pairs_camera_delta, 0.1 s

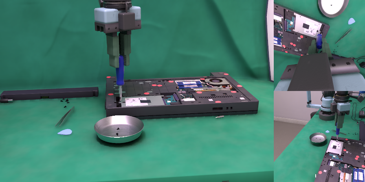R -41 -71 778, 1 94 34, -81 21 -54, 19. Camera 337, -2 -94 -34

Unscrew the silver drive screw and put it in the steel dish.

position x=-1 y=+0 z=+0 rotation rx=+0.5 ry=+29.8 rz=+10.9 grip=-9
